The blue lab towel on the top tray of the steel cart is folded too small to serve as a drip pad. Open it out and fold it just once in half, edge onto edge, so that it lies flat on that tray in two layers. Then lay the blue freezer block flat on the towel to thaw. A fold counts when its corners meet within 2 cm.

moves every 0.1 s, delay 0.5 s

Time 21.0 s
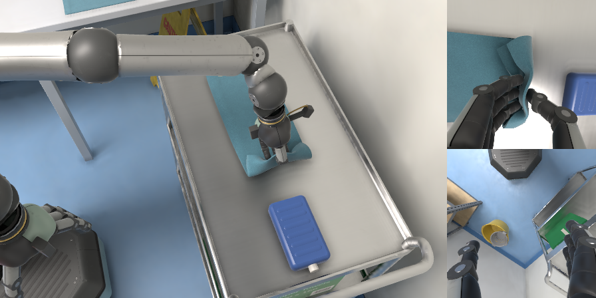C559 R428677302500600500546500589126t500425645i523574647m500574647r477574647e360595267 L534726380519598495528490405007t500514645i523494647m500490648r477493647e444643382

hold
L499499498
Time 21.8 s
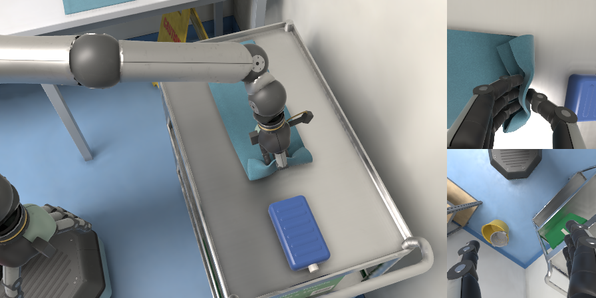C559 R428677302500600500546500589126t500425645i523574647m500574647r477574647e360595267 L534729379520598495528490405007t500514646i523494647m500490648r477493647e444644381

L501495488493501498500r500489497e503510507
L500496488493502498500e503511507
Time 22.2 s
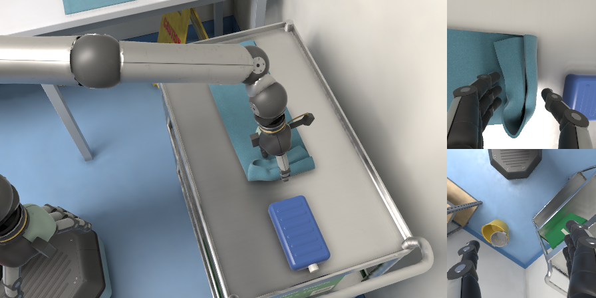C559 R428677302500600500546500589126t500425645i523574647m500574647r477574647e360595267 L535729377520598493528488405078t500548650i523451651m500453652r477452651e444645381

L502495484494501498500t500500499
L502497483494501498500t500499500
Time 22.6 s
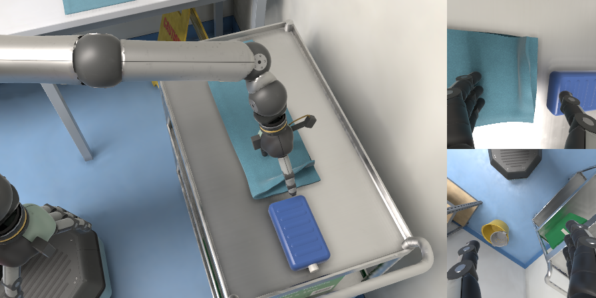C559 R428677302500600500546500589126t500425645i523574647m500574647r477574647e360595267 L536727372523596483525477406119t500569645i523432647m500433647r477433647e445646383

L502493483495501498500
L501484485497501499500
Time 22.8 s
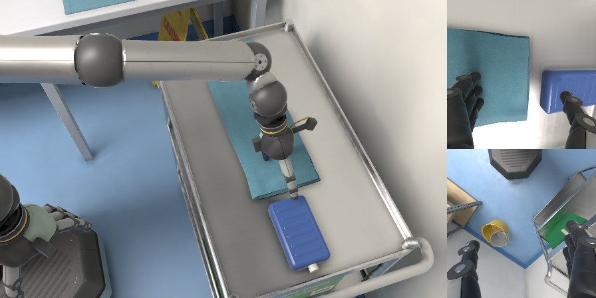C559 R428677302500600500546500589126t500425645i523574647m500574647r477574647e360596267 L537727369524594478524472407120t500570645i523432647m500432647r477433647e445647383

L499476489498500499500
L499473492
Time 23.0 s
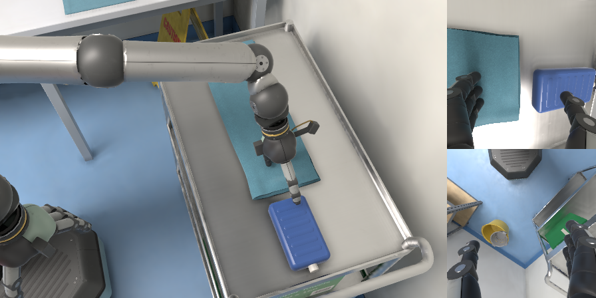C559 R428677302500600500546500589126t500425645i523574647m500574647r477574647e360595267 L538726365525593474523468408120t500570645i523432647m500432647r477433647e445648385

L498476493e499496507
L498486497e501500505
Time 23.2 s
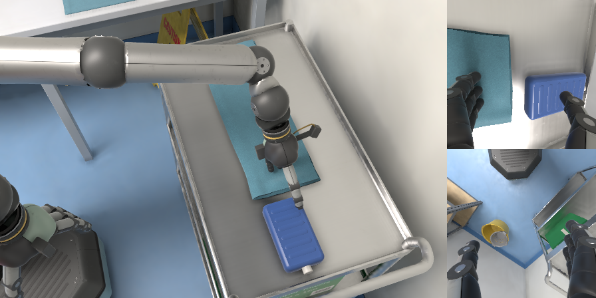C559 R428677302500600500546500589126t500425645i523574647m500574647r477574647e360596267 L539726361526591469521463409120t500569645i523432647m500432647r477433647e446650386

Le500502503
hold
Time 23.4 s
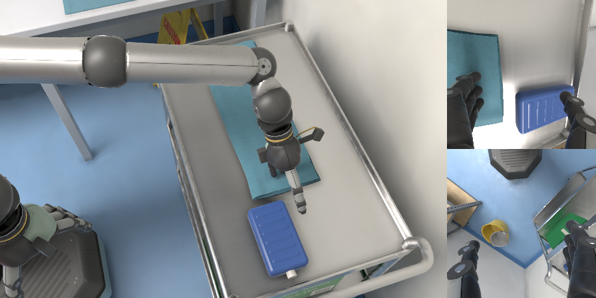C559 R428677302500600500546500589126t500425645i523574647m500574647r477574647e360596267 L540723358527590467521461410119t500569645i523432647m500432647r477433647e446651388

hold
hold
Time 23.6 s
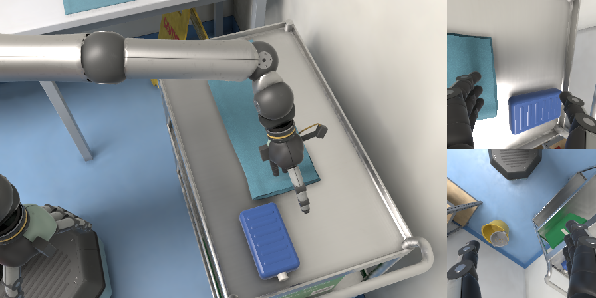C559 R428677302500600500546500589126t500425645i523574647m500574647r477574647e360596267 L541717356528590466521460411119t500569645i523432647m500432647r477433647e446649388

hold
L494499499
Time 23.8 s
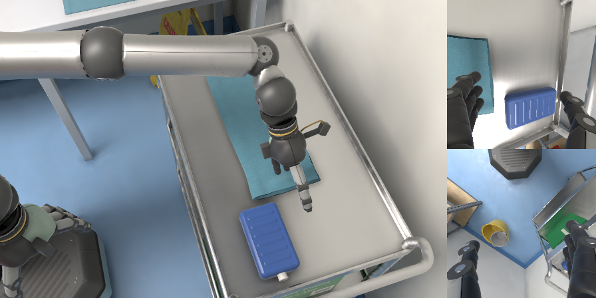C559 R428677302500600500546500589126t500425645i523574647m500574647r477574647e360595267 L541713355528590466521460411119t500569645i523432647m500432647r477433647e446648389

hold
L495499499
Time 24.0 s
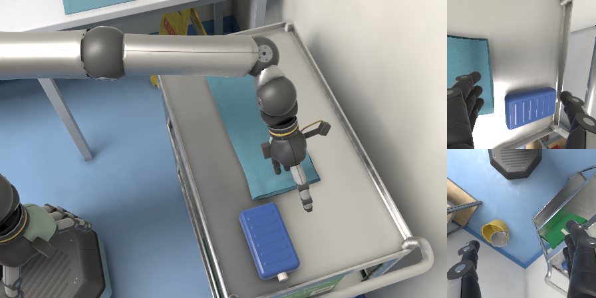C559 R428677302500600500546500589126t500425645i523574647m500574647r477574647e360596267 L541714355527590466521460411119t500569645i523432647m500432647r477433647e446648389

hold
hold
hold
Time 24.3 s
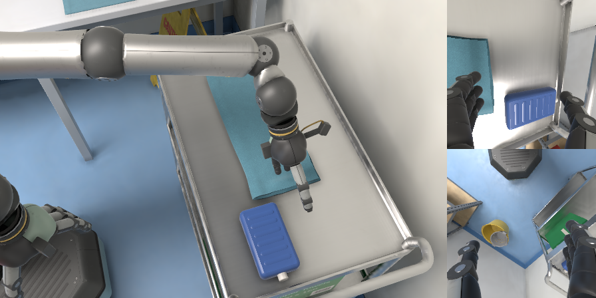C559 R428677302500600500546500589126t500425645i523574647m500574647r477574647e360596267 L541714355528590466521460411119t500569645i523432647m500432647r477433647e446648389

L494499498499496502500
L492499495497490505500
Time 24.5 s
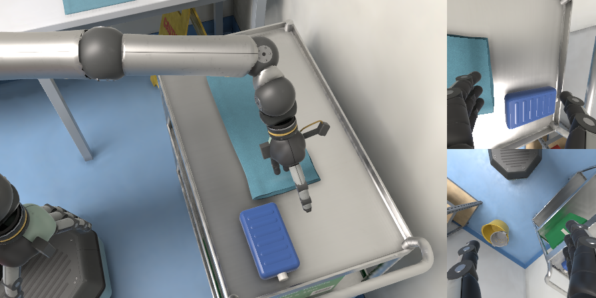C559 R428677302500600500546500589126t500425645i523574647m500574647r477574647e360596267 L541714355528590466521460411119t500569645i523432647m500432647r477433647e445647388

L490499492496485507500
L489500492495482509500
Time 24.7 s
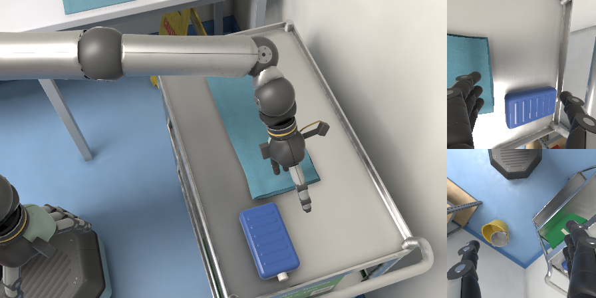C559 R428677302500600500546500589126t500425645i523574647m500574647r477574647e360596267 L541714355528590466521460411119t500569645i523432647m500432647r477433647e445647387

L488500491495481510500e500503497
L488501492495480511500e501506498
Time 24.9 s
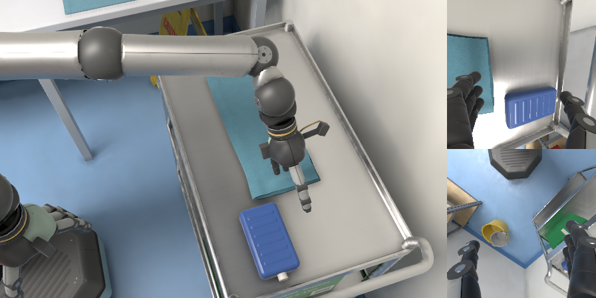C559 R428677302500600500546500589126t500425645i523574647m500574647r477574647e360596267 L541714355527590466521460411119t500569645i523432647m500432647r477433647e445647387

L488501491494480511500e500503496
L488500491494480510500e499501494
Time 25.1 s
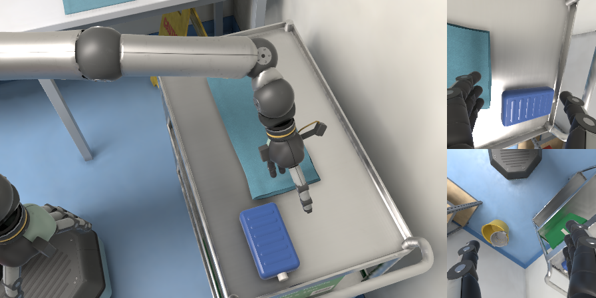C559 R428677302500600500546500589126t500425645i523574647m500574647r477574647e360596267 L539714354526590466532458415119t500569645i523432647m500432647r477433647e445645386

L488500491495480510500e499501495
L488500491494480510500e500501497
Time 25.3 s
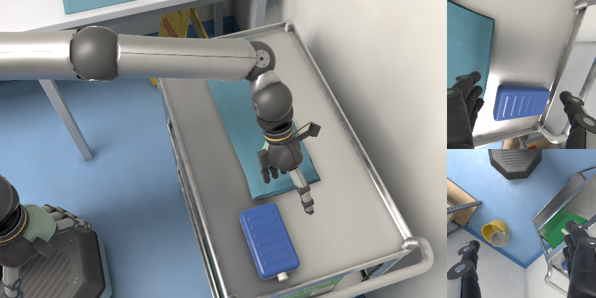C559 R428677302500600500546500589126t500425645i523574647m500574647r477574647e360596267 L537714352525591466547458422119t500569645i523432647m500432647r477433647e444643384

L488500491494479510500e501502497
L489500491495479511500e499502495
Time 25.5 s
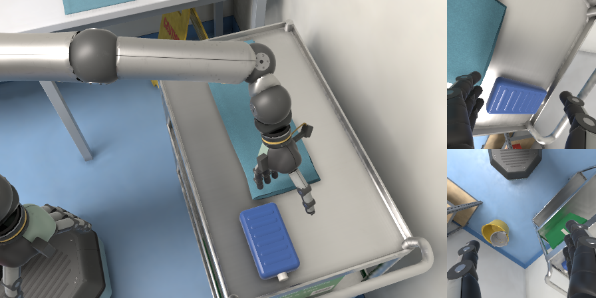C559 R428677302500600500546500589126t500425645i523574647m500574647r477574647e360595267 L535715350523591466561459432119t500569645i523432647m500432647r477433647e444643383

L488501491495480510500e500499496
L488500491494480510500e499498495
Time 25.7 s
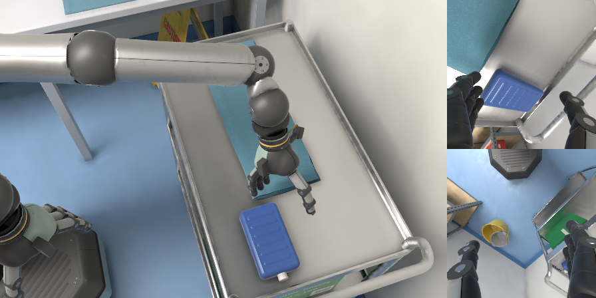C559 R428677302500600500546500589126t500425645i523574647m500574647r477574647e360596267 L534715348521591465574461445119t500569645i523432647m500432647r477433647e444642381

L488500491494480510500e499500494
L489500491494480510500e499501494
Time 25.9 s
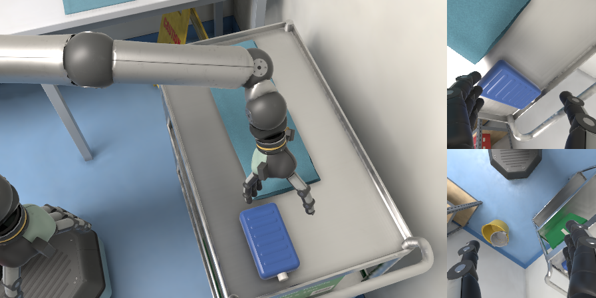C559 R428677302500600500546500589126t500425645i523574647m500574647r477574647e360596267 L531715346520591463585465460119t500569645i523432647m500432647r477433647e443641379

L489500492495480510500e500501495
L490500492495482509500
